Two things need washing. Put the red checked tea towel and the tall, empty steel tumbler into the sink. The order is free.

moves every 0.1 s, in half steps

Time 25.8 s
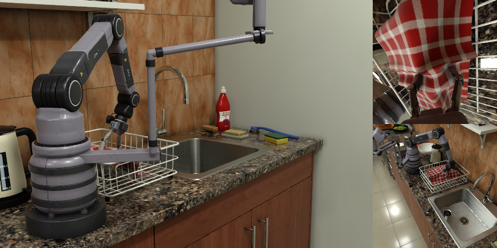C511 R430596613468586461556551566059

hold
hold
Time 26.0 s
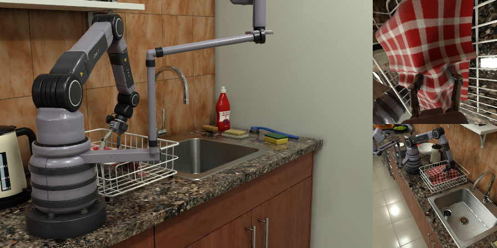C511 R430596613467586461556551566055

R502504501
hold
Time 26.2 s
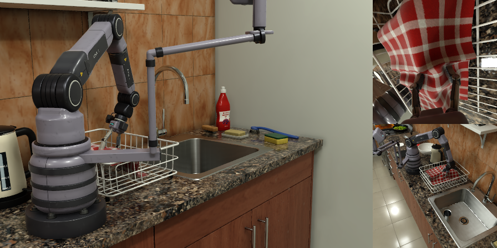C511 R430595613467586460555551565051

R503508502503500499500
R502508501503500499490
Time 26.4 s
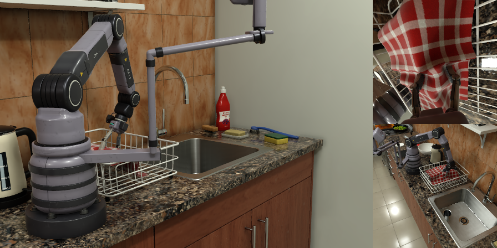C511 R430595613467586460555552565051

R502508501504500498490
R503508502504500498490
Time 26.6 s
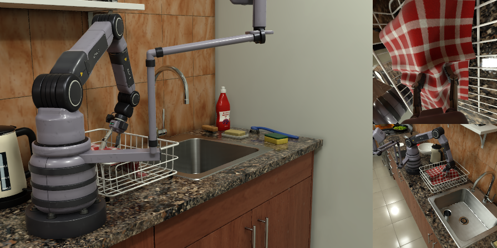C511 R430595613466585460555552565044

hold
R503514502504500498492
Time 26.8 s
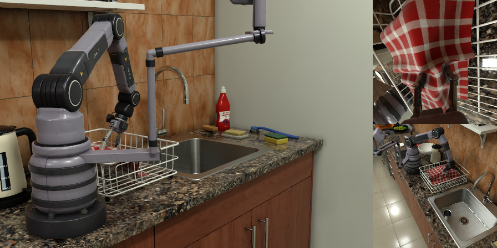C511 R430595613466585460555552565042

hold
hold
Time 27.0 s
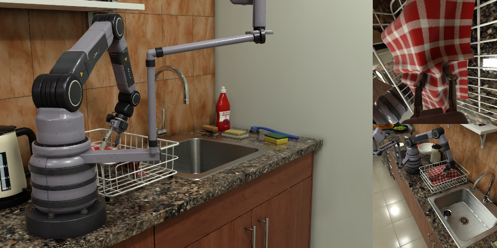C511 R430594613466585460555553565040

hold
R503514502505500496490
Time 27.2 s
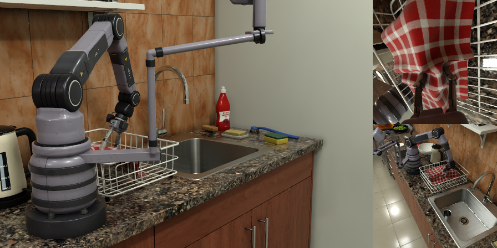C511 R430594613466585460555553565039

R505514503505500496490
R505516503505500496490
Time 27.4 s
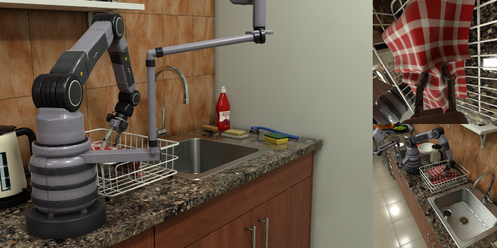C511 R430594613465585460555553564034

hold
hold
R505518503506498494500
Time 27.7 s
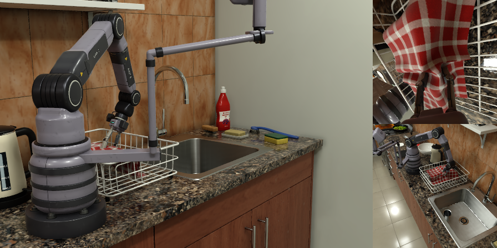C511 R430594613465585460555553564033

R505518503506498494490
R505518503506500494490
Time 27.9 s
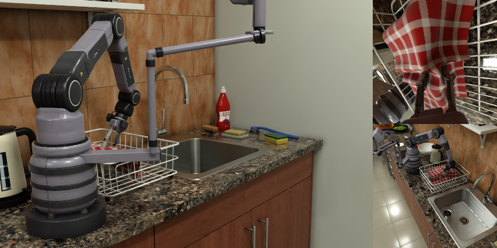C511 R430594613466585459555553565030

R505520503506500494490
R505520503505500496490
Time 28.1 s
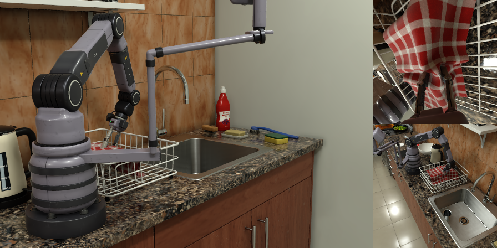C511 R430593613466585459555553564027

R505522503505498496490
R505522503508498495490
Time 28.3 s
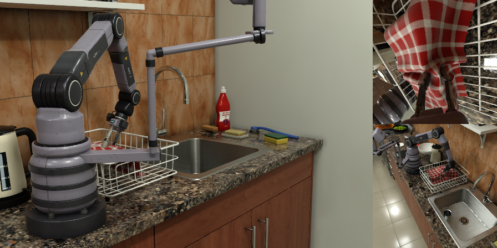C511 R430593613465584459555554564024

R505522503508498495490
R505524503506500494490
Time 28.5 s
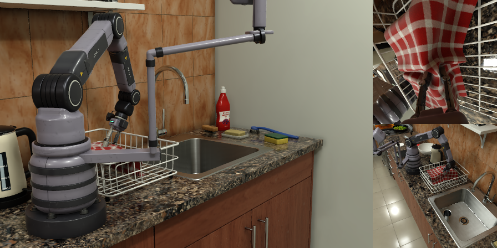C511 R430593613465584459554553565021

R505524503506500494490
R501516503505500496492
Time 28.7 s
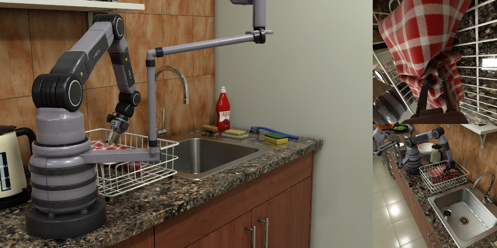C511 R431595613466586461555552565013

R500506500502500497493
R500502500501500498494
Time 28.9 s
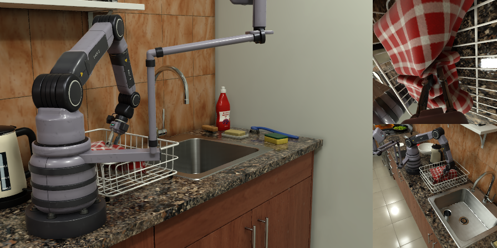C511 R431596613467586461556551566008

hold
hold
hold
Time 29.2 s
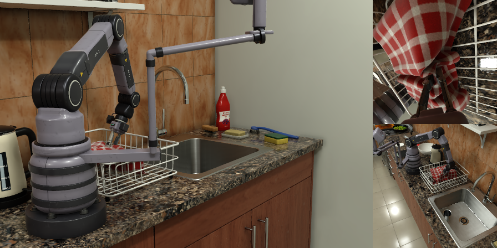C511 R431596613468586461556550566008

R506480509
R513458517501500498500
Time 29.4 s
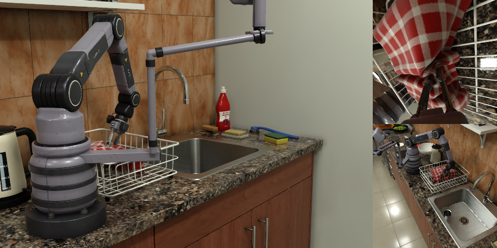C511 R431595614467586461556551566007

R519438523505500496500
R518426520509498494500
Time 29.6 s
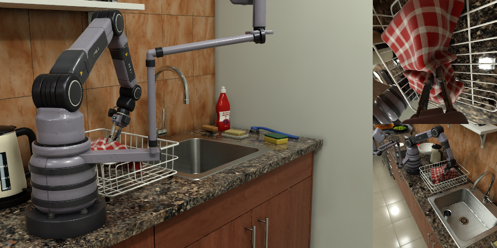C511 R433589616469587463556549567006

R516412517516494486500
R510406511523492481500
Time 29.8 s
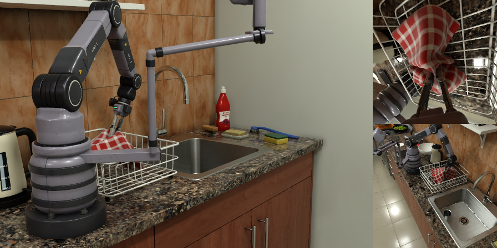C511 R435579618473591467557543570006

R506406509527492479500
R509404508527490479500
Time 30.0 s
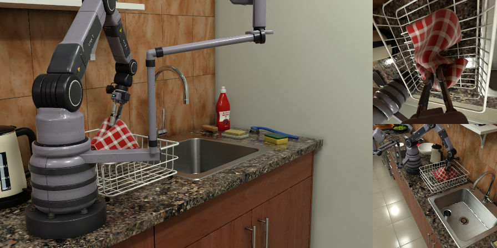C511 R436569619481595476558531576006

R511406509529490480500
R514408511529488480500
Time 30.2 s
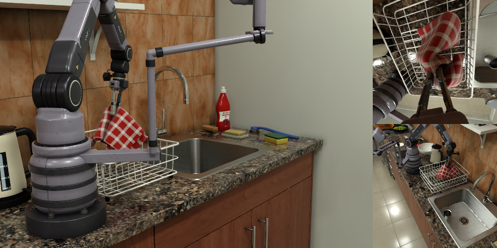C511 R436562620487598482557522579006

R520408513529488480500
R522408514529488480500
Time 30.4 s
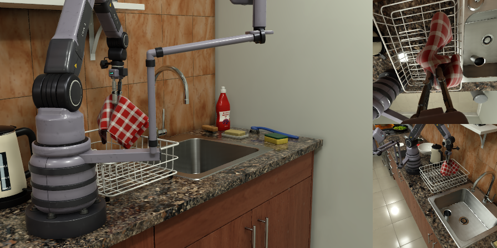C511 R439549622497600495553506584006

R523414516529488483500
R523420516526486485500
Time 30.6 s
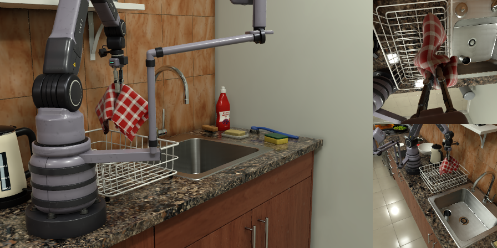C511 R441540623503600506550493587006

R520436513521490489500
R515454509515492491500
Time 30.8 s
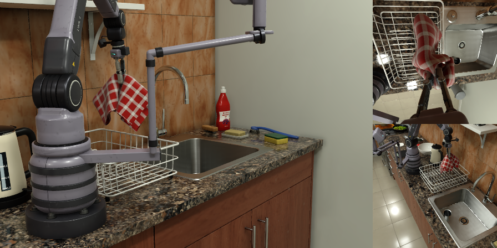C511 R443533625507599514545484588006

R509476505509496494500
R503492502
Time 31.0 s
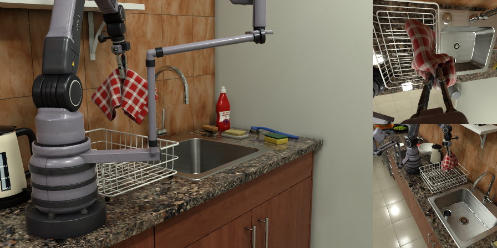C511 R444530626509598518543480588006

hold
hold
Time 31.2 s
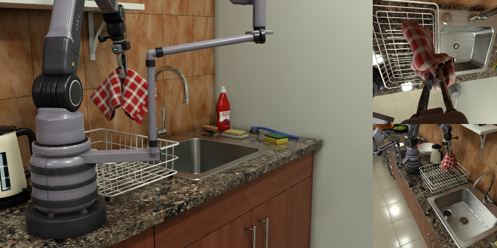C511 R445530626509598518543480588006

hold
hold
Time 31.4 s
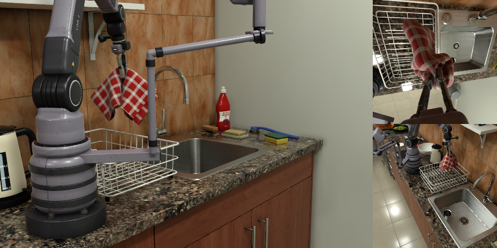C511 R445530626509598518543480588006

hold
hold
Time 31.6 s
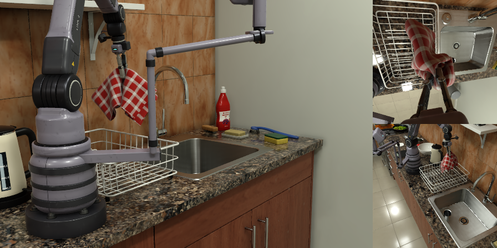C511 R445530626509598518543480588006

hold
hold
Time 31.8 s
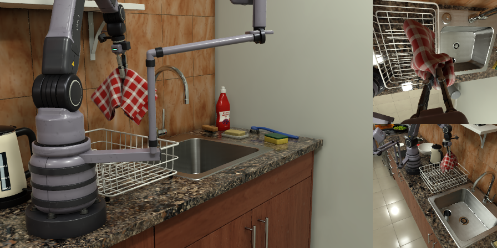C511 R445530626509598518543480588006

hold
hold
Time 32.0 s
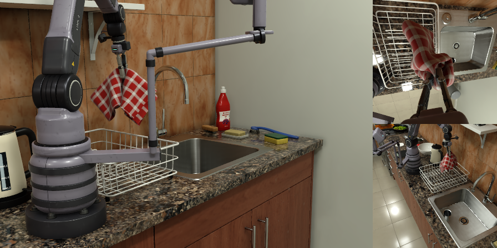C511 R445530626509598518543480588006

hold
hold
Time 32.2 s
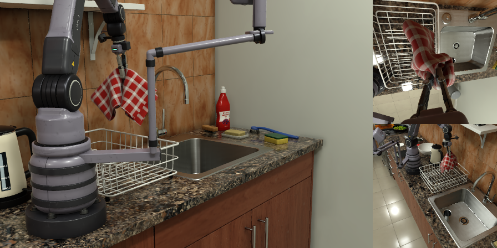C511 R445530626509598518543480588006

hold
hold
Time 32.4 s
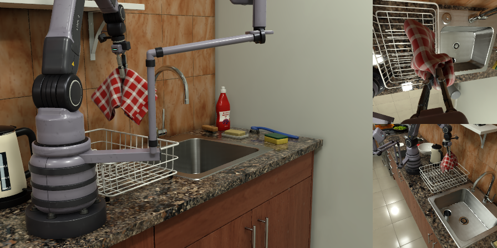C511 R445530626509598518543480588006

hold
hold
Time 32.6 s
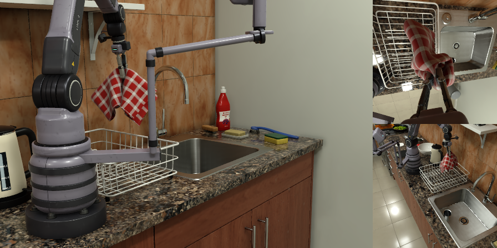C511 R445530626509598518543480588006

hold
hold
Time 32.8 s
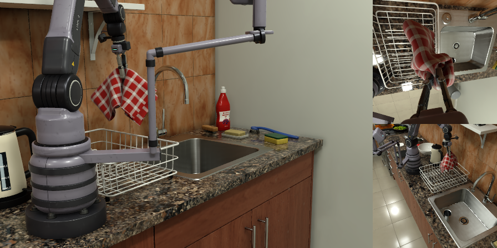C511 R445530626509598518543480588006

hold
hold
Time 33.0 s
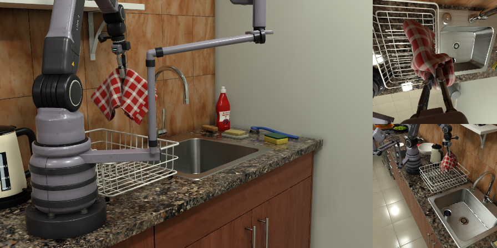C511 R445530626509598518543480588006

hold
hold
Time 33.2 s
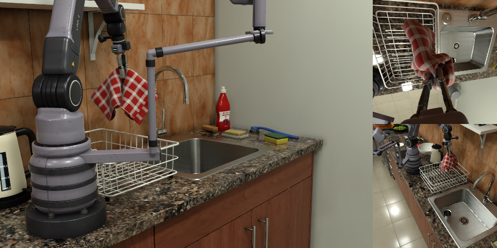C511 R445530626509598518543480588006

hold
hold
R517500522506496499500
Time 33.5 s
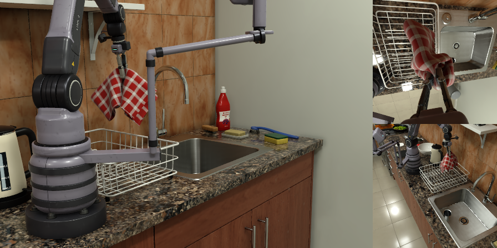C511 R445530626509598518543480588006

R536500545512492496500
R551502566517490492500
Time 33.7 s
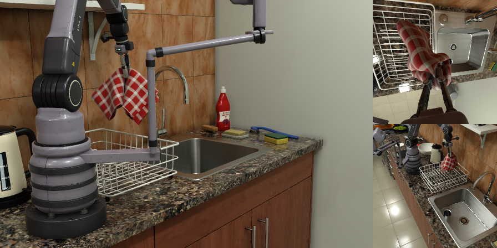C511 R448530630510597522541476588006

R561502580522488490500
R567502586522488490500
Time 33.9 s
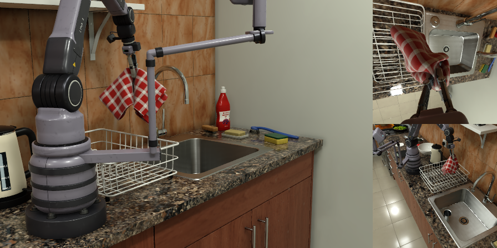C511 R454530638512595530536468588006

R569500587522488490500
R567504586524486491500
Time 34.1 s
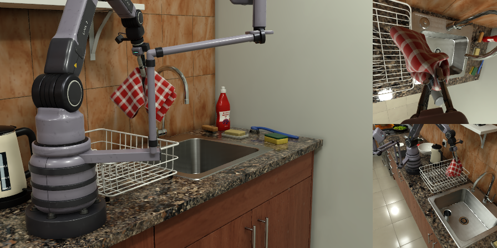C511 R462531648514592538531460586006

R567510586523486493500
R565522585522488495500
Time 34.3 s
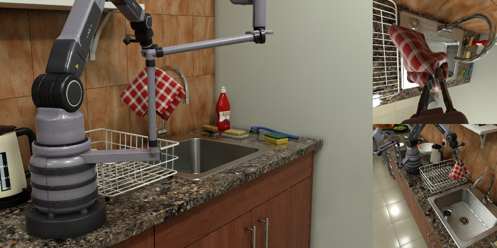C511 R467531655514589544527454585006

R559536580520488494500
R552558572518490494500
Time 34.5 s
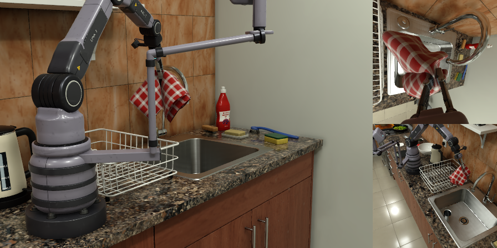C511 R475535666513584553521446581006

R541576563512490496500
R528592546
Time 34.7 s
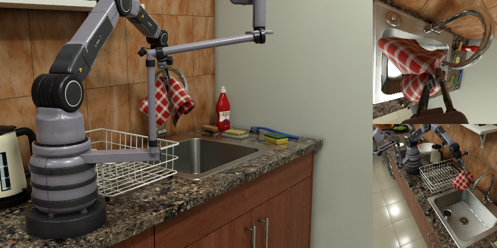C511 R479541671513582556518442580006

R515600533503496499500
R508606521500496500500
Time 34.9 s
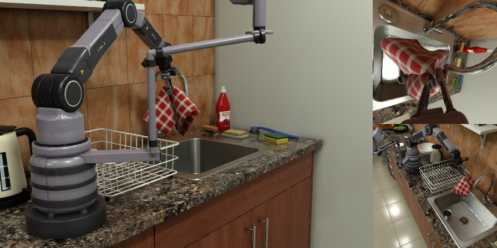C511 R482554676512581558516441579006

R503606514497496501500
R501606510494498501500
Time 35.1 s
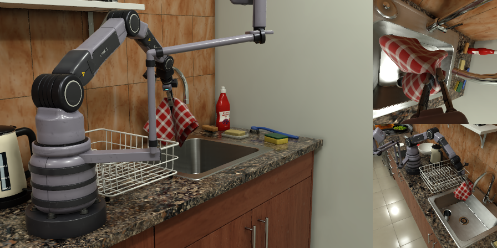C511 R482562677511581557515442580006

R499608506494500501500
R498604503494500501500
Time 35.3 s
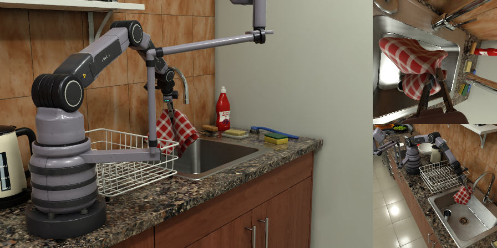C511 R482574678510583555515444581006

R497604501494498501500
R496602500493498500500
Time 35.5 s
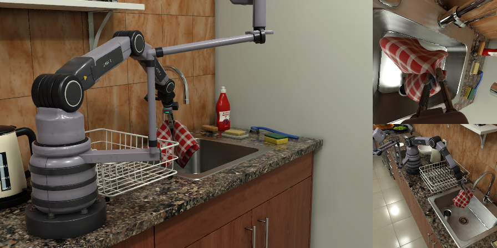C511 R482585678510584554516445582006

R495602497493500500500
R495600497492500502500
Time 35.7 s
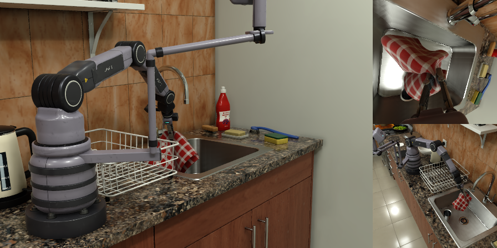C511 R481599678509586551515448584006

R496596495492500502500
R494596494492500502500
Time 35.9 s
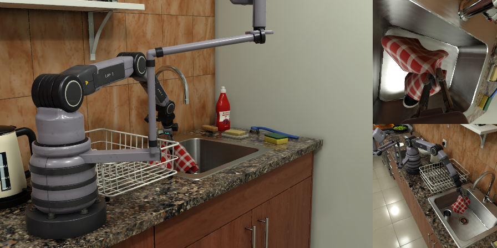C511 R481607678509587549516451586006

R493598493492500502500
R494590494493500500500
